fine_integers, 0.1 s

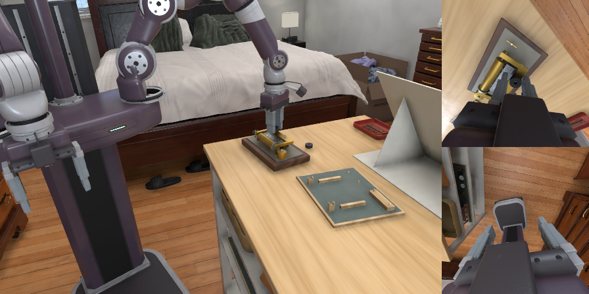R 336 -112 185, 0 0 -100, 0 -100 0, 94. L 225 556 78, 0 0 -100, -20 98 0, 32. Base. Camera 925 -123 505, -75 49 -45, 58 81 -7
33567,-11242,18463,31399,3,-28,9400,22503,55644,7839,3199,-31230,58,3212,0,0,0

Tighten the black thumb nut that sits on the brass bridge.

33583,-11244,18454,31399,2,-18,9400,22508,55598,7929,10916,-29434,75,3212,-16,4,4
